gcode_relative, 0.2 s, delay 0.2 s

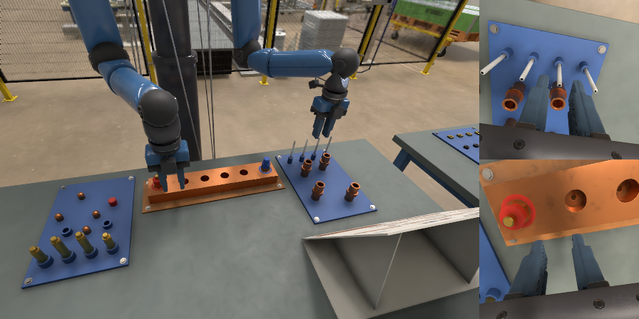R 455 -51 72, 0 0 -100, -1 100 0, 32. L 361 425 112, 0 0 -100, -1 100 0, 26. Base. Camera 912 -15 539, -72 22 -65, 25 97 5

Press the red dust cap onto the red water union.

T1 G91 G1 X-5.6 Y-46.2 Z-9.3
